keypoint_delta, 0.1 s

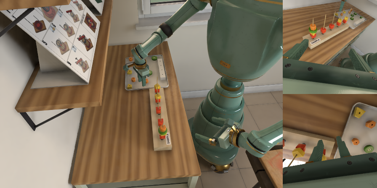R -50 832 901, 0 100 0, -49 0 87, 36. L 232 747 502, -61 45 65, 73 0 68, 110. Camera 1719, -5 72 69, 100 6 0

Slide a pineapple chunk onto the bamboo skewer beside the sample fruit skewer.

R494506510486501501511500501 L500500500
